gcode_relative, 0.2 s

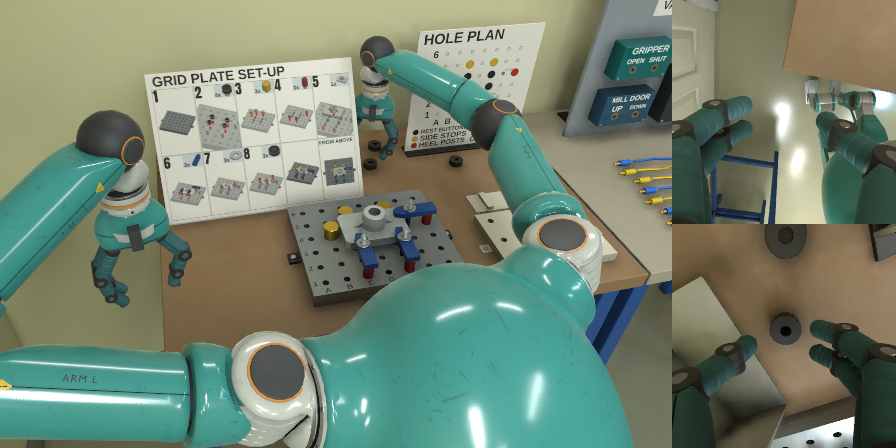R 668 -285 46, 0 -1 -100, -60 -80 1, 44, tips 0 -31 146, 12 30 147, -12 30 146. L 339 299 187, 0 0 -100, -10 -99 0, 54, tips 0 36 145, 12 -34 146, -12 -35 146. Base. Camera -269 360 787, 65 -39 -65, -49 -87 3

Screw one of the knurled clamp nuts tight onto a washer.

T1 G91 G1 X-0.8 Y0.5 Z-14.7 A0.0 B0.0 C0.0 S44.2
T2 G91 G1 X0.0 Y0.0 Z0.0 A0.0 B0.0 C0.0 S53.9
